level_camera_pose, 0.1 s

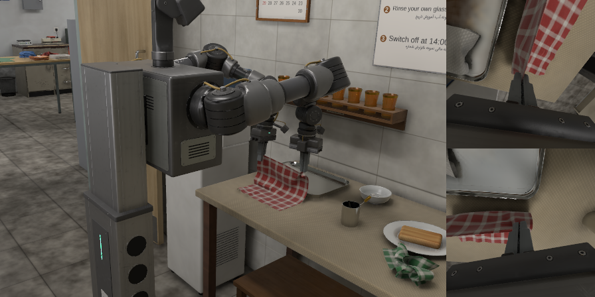R 310 563 1527, -1 100 0, 83 1 -55, 1. L 161 570 1656, -9 99 -10, -65 -13 -75, 2. Base. Camera 689, 1 31 95, 100 -2 0
R578641632499600500583501445001 L540642664491599490435487425002 B500500500

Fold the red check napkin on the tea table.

R580644634500600500582500442000 L542645666491599490435487425005
